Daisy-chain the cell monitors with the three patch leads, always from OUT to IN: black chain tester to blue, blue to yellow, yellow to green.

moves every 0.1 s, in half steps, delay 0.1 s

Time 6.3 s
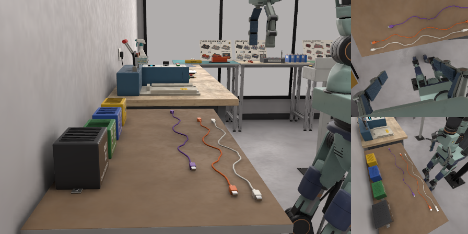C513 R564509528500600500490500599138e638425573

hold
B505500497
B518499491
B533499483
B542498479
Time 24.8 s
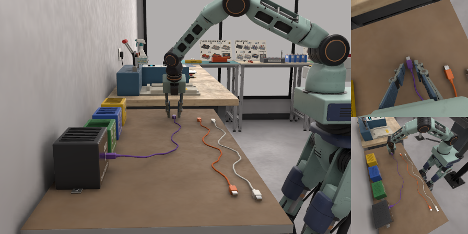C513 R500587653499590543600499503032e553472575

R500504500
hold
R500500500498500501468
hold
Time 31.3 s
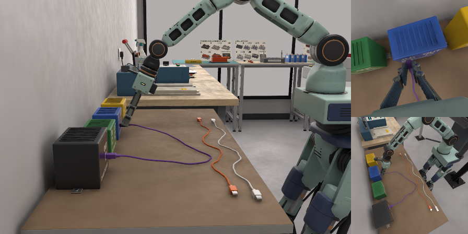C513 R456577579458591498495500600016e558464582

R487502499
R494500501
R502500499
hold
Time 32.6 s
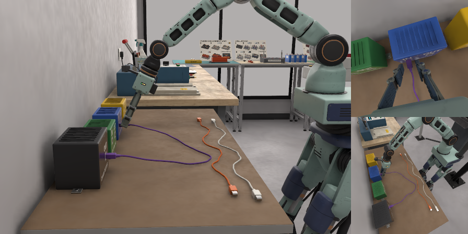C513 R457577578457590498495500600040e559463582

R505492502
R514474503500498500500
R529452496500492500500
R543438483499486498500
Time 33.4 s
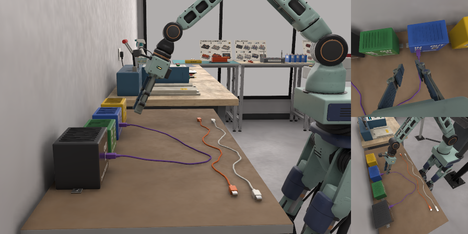C513 R472562566458590488472500596040e572448585

R555500411499464498500
R556500408499464498500
R556500408499464498500
R556502408499464498500
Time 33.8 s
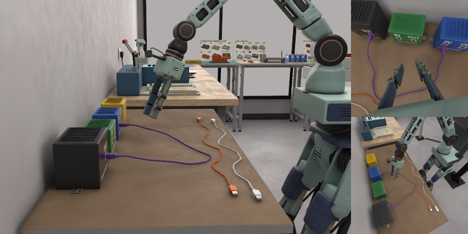C513 R484562546463590478447499585040e575445584

R557506410499464498500
R558506407499464498500
R558506407500464500500
R556510408500464500500
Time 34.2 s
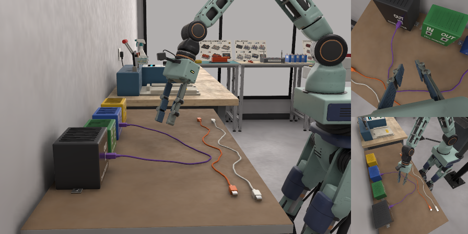C513 R495563528470591470429499570040e576444583

R556510408499462498500
R557506410499462498500
R556500412500464500500
R554500413500464500500
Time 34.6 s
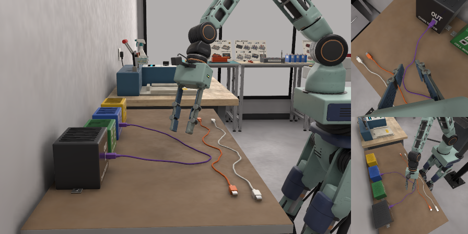C513 R509565505481591463410499544040e573446578

R551500412499464498500
R553500411499464498500
R556500412500466500500
R557504412498466501500
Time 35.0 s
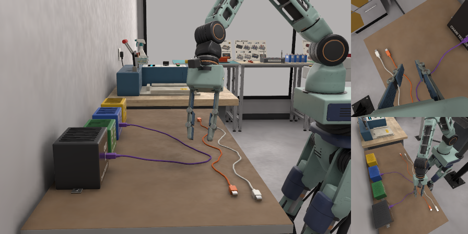C513 R521565486492591459402499519040e570450571

R554512413497466499500
R551522421499468498500
R543530433500474500500
R534534452500482500500
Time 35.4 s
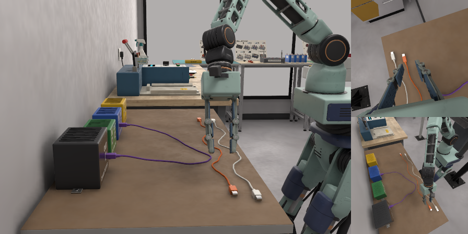C513 R532569468502591458400500495040e565457562

R523530473498490501500
R511520486
R506510493500498500500
R503504497
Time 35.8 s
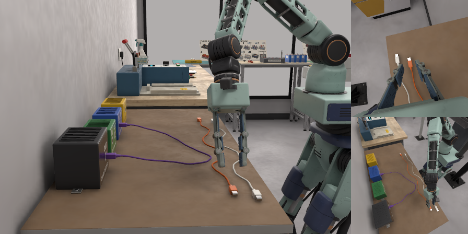C513 R535574464504591458401500490040e563460559

R501502497
hold
hold
hold
R502518499500502500492
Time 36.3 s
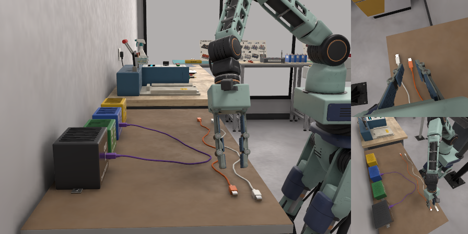C513 R535574464504591458401500490040e563460558

R503538497500506500500
R502548495500506500500
R501548497500506500500
R500540500
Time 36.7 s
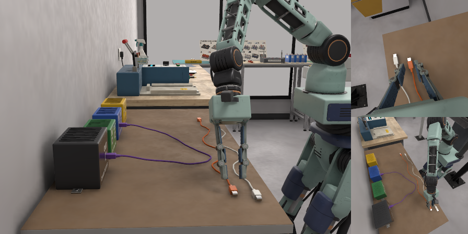C513 R536582463503591458400500493032e562463556

R501532502
R500520500
R500512500500502500500
R498504501
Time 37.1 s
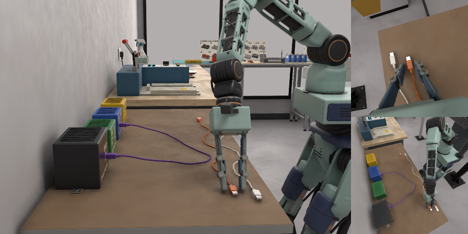C513 R536588463503591458400500494032e560466553

hold
R498504501500500500490
R498504501500500500490
R498506501500500500490
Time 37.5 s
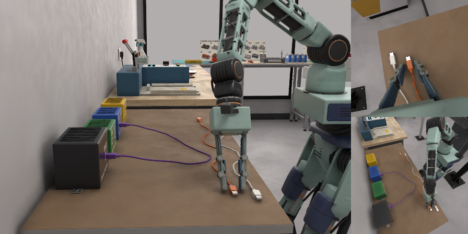C513 R536588463502591458400500495028e560466553

R500504500500500500477
hold
hold
hold
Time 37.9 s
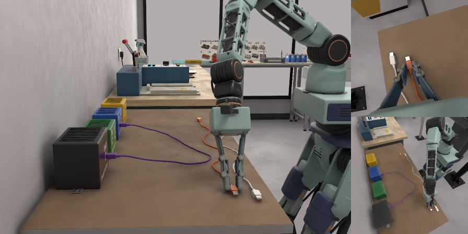C513 R536588463502591458400500495016e560467553

hold
R500500500
R498488501
R499470503
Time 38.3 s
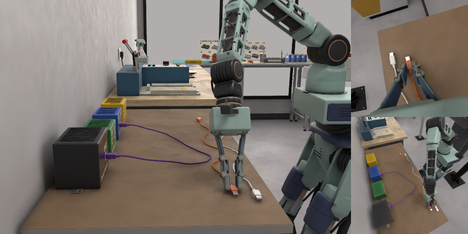C513 R536588463502591458400500495016e560466554

R500450500
R500442496
R499446494
R497462499
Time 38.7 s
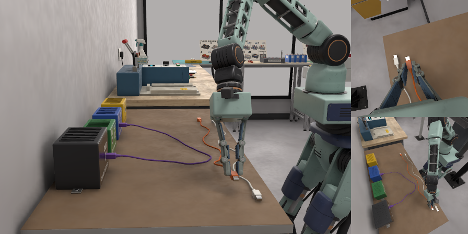C513 R536577463502591458400500495016e563461556

R498480501
hold
hold
hold
hold
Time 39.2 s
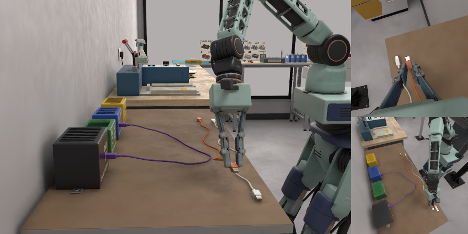C513 R535574463502591458400500495016e564459557

R495500518500506500500
R484500538500512500500
R472498560500520500500
R462498578500526500500
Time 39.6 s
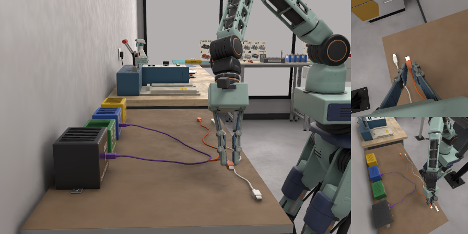C513 R533574468499591458400500501016e565457559

R459500590500530500500
R457502597502530499500
R456502598502532499500
R456502600502532499500
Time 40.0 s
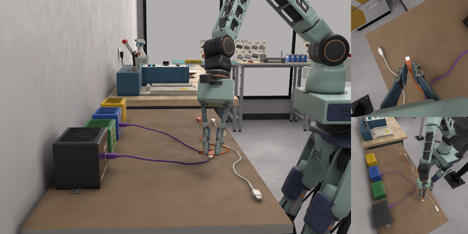C513 R523574491488591459404500527016e569450572

R459500601502532499500
R458498604500532500500
R457498606500532500500
R457500602502532499500
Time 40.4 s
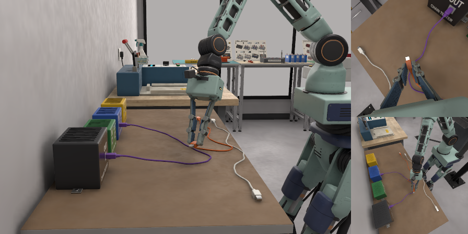C513 R514574511480591462412500547016e572447579

R459498601502532499500
R460496598501532502500
R454492599501534502500
R448492597502534499500
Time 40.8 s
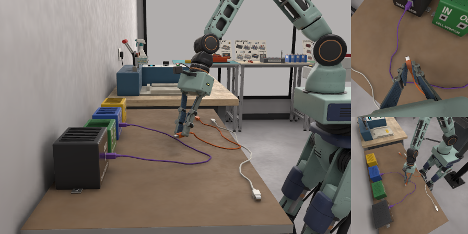C513 R504572536470590470428500570016e576445588

R449496599502532499500
R451502602500532500500
R454500603501534502500
R453498601501534502500
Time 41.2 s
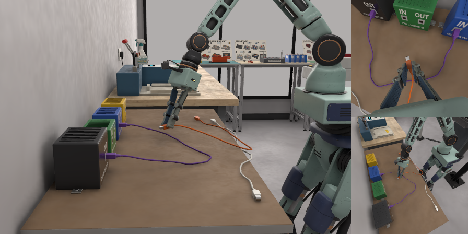C513 R493572558464591478448500585016e576446592

R454496599503532501500
R456500600502532499500
R458500599500532500500
R458500595500532500500
